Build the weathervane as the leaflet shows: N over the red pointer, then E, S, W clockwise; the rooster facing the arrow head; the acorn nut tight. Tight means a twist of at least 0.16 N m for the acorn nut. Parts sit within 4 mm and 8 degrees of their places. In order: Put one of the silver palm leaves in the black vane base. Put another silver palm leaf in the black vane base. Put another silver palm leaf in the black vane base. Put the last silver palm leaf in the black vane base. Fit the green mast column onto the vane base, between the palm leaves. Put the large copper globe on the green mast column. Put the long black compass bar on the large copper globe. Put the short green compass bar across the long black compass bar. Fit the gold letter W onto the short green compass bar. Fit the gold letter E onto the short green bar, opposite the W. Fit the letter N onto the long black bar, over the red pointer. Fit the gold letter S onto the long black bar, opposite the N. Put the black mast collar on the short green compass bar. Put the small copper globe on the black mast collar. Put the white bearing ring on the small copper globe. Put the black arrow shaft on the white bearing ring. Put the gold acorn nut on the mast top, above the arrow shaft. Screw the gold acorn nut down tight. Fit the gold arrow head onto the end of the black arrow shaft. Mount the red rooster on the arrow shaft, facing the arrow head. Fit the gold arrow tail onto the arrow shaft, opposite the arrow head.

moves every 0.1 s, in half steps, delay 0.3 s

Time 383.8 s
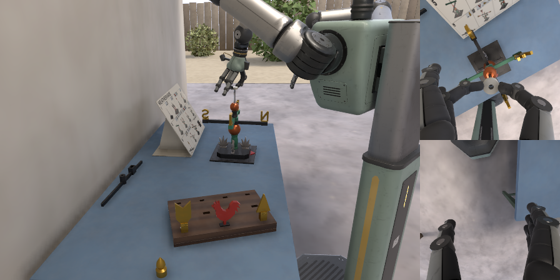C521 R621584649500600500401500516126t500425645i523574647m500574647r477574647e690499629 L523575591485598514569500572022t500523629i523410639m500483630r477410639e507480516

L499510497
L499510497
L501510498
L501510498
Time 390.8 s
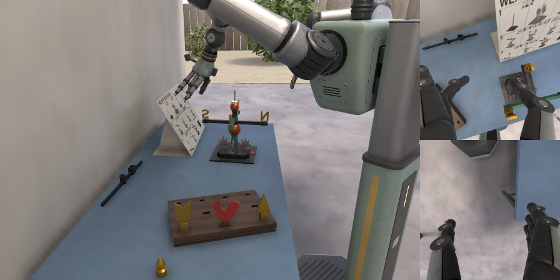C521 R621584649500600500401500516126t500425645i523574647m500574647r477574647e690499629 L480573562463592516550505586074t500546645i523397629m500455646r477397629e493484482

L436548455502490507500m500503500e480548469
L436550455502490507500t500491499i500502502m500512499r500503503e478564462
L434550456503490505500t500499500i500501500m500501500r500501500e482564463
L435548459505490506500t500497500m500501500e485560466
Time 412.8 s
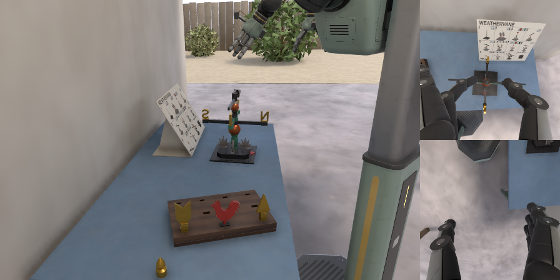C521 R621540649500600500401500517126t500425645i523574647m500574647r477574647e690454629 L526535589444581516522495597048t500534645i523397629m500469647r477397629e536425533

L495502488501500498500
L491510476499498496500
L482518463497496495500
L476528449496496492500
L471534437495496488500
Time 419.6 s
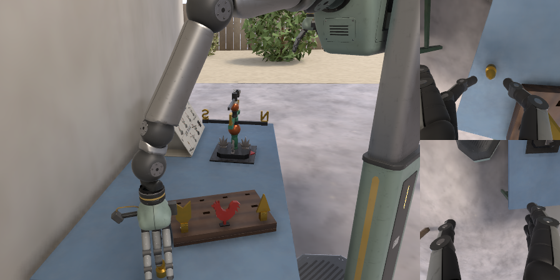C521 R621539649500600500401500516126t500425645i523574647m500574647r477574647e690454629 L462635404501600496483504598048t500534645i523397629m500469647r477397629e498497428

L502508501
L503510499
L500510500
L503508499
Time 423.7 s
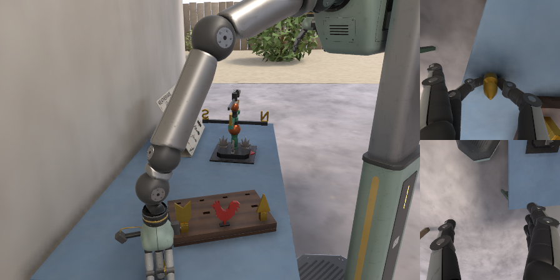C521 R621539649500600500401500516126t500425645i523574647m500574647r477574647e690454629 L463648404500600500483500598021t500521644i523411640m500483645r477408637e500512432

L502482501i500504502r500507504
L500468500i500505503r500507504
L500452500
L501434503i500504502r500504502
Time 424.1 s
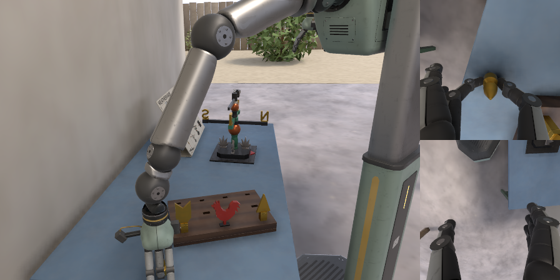C521 R621539649500600500401500516126t500425645i523574647m500574647r477574647e690454629 L463646404500600500482500598021t500521644i523413641m500483646r477416642e499509431

L503424505
L502412507
L502408513i500502501
L502412526
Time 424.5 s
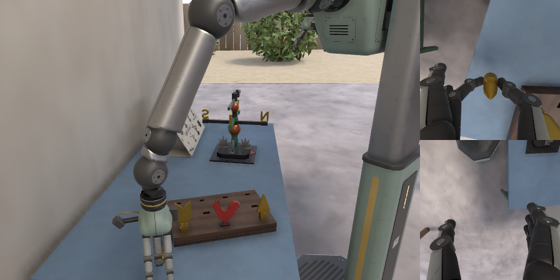C521 R621539649500600500401500516126t500425645i523574647m500574647r477574647e690454629 L462633405499600500482500598021t500521644i523418644m500483646r477421645e500495424

L505422544
L508436563
L510448576
L511456585
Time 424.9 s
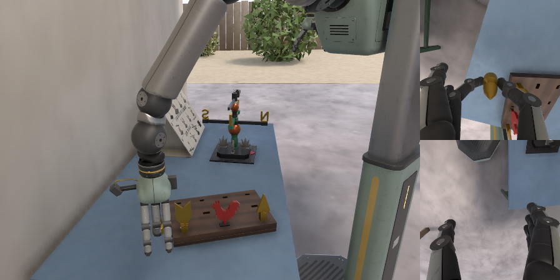C521 R621539648500600500401500517126t500425645i523574647m500574647r477574647e690454629 L463614411499600500482500598021t500521644i523419644m500483646r477422645e508479414

L513462588t500480492i500502500m500529486r500501500
L512466590t500479491m500531484
L511466591t500484494i500503501m500524490r500501500
L514466590t500490497i500503501m500515495r500501501
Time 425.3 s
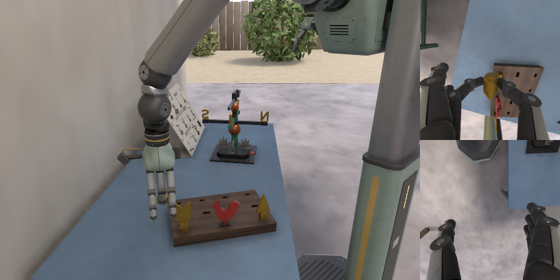C521 R621539649500600500401500516126t500425645i523574647m500574647r477574647e690454629 L465604428499600500483500598021t500521644i523420645m500483646r477422645e511474411

L516468591i500502501
L516470589r500499500
L516468591t500490497i500499500
L517468587
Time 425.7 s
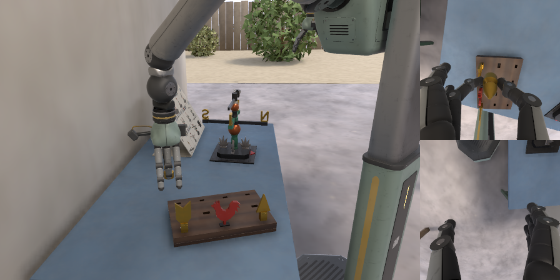C521 R621539649500600500401500516126t500425645i523574647m500574647r477574647e690454629 L467597448499600500482500598022t500521644i523424645m500482646r477423646e510475412

L517468587
L517468587
L519468588
L521468588
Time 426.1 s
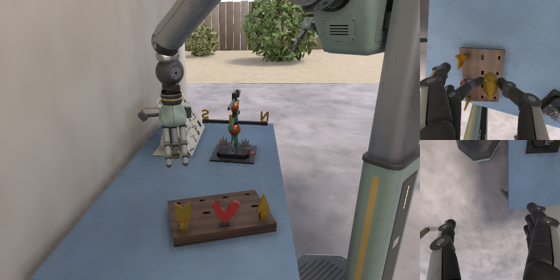C521 R621539649500600500401500516126t500425645i523574647m500574647r477574647e690454629 L470591468500600500482500598022t500522644i523423645m500482646r477423646e505478416

L524470585
L526472584
L528472584
L530470585
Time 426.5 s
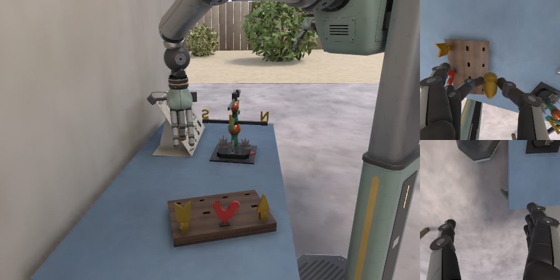C521 R621539649500600500401500516126t500425645i523574647m500574647r477574647e690454629 L474584487500600500482500598022t500521644i523423645m500482646r477423646e499484424

L536468587e462522568
L535472582e465510571
L531472575e467494572
L534476573e468482576
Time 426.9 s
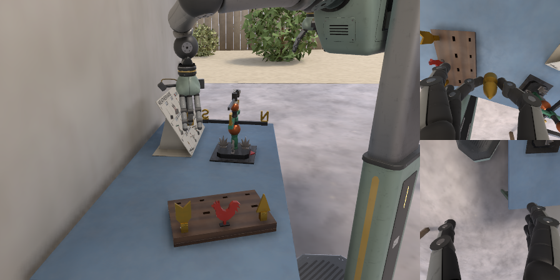C521 R621539649500600500401500517126t500425645i523574647m500574647r477574647e690454629 L481578506500600500482500598022t500521644i523423645m500482646r477423646e491489436

L535474578e472478583
L537470585e474468590
L539474583e479458594
L537474583e486452594
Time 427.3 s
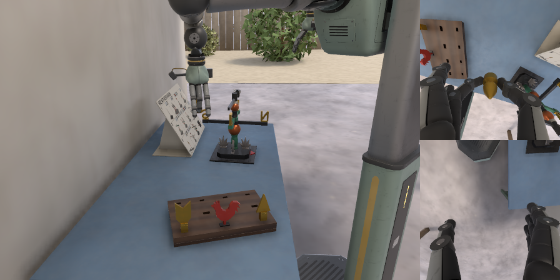C521 R621539649500600500401500516126t500425645i523574647m500574647r477574647e690454629 L488572523499600500482500598022t500521644i523423645m500482646r477423646e485486453

L538472587e494442601
L537476585e502440601
L537474585e512434602
L538474581t500489496m500517493e520438596
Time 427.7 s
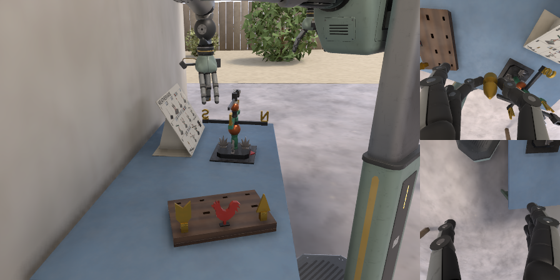C521 R621540649500600500401500517126t500425645i523574647m500574647r477574647e690454629 L496567542500600500482500598022t500521644i523423645m500482646r477423646e482476474

L540474580t500490497m500516494e524460591
L542478582e525480587
L544486581e528492586
L551492579e530498585
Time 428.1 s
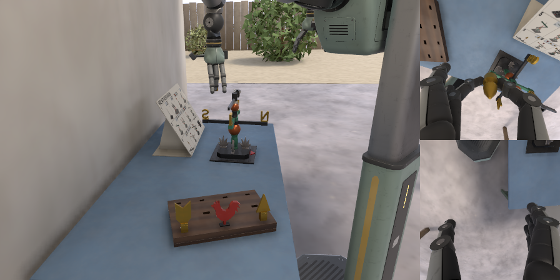C521 R621540649500600500401500516126t500425645i523574647m500574647r477574647e690454629 L504562561499600500482500598022t500521644i523423645m500482646r477423646e486463495

L557498574e535502584
L559504566
L555510559
L542518547
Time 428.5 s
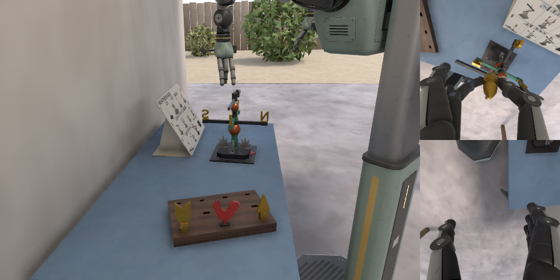C521 R621540649500600500401500516126t500425645i523574647m500574647r477574647e690454629 L514560579500600500482500598022t500521644i523423645m500482646r477423646e492462514

L525526529
L512528510
L504520501
L501510498
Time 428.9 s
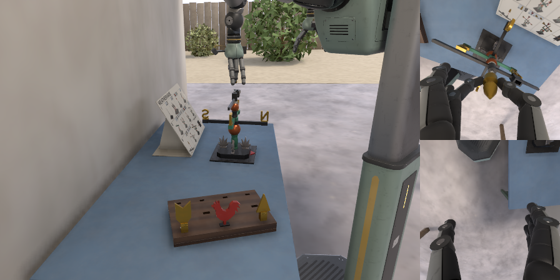C521 R621540649500600500401500517126t500425645i523574647m500574647r477574647e690454629 L524564590500600500482500598022t500521644i523423645m500482646r477423646e499466526

hold
hold
hold
hold
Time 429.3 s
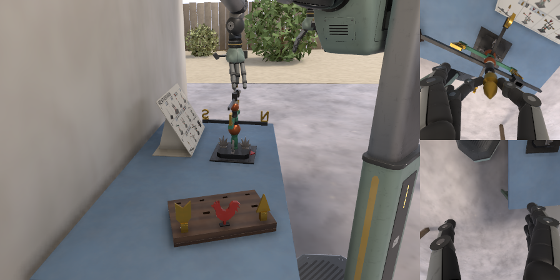C521 R621540649500600500401500516126t500425645i523574647m500574647r477574647e690454629 L524568591500600500482500598022t500521644i523423645m500482646r477423646e499468527

hold
L497498495
hold
hold
hold
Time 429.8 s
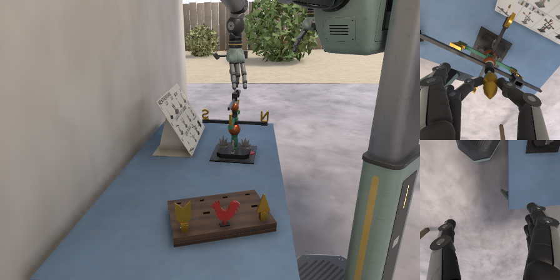C521 R621540649500600500401500517126t500425645i523574647m500574647r477574647e690454629 L524568591500600500483500598022t500521644i523423645m500482646r477423646e499468527

L499500496
L498504493
L499506491
L498508493
L499506496
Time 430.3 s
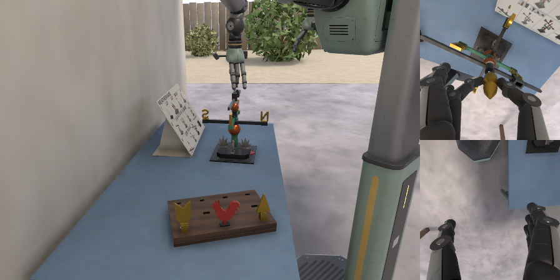C521 R621540649500600500401500516126t500425645i523574647m500574647r477574647e690454629 L524568590500600500483500598022t500521644i523423645m500482646r477423646e499468527

L499506497
L501504498
L501504496
L499502496
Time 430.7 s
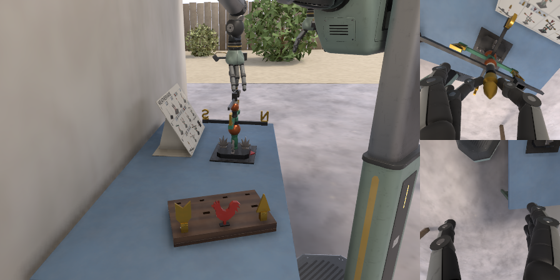C521 R621540649500600500401500516126t500425645i523574647m500574647r477574647e690454629 L524570590500600500483500598022t500521644i523423645m500482646r477423646e499469527

L499502496
L499502496
L499504496
hold
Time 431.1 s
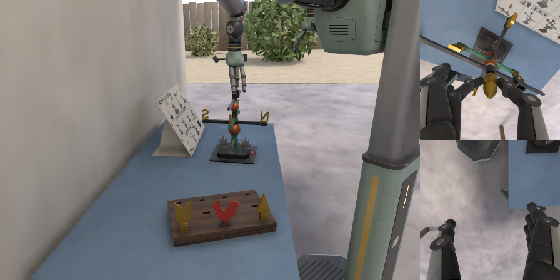C521 R621540649500600500401500517126t500425645i523574647m500574647r477574647e690454629 L524571590500600500483500598022t500521644i523423645m500482646r477423646e499469527

L499502497
L499502496
L499504496
L499504496
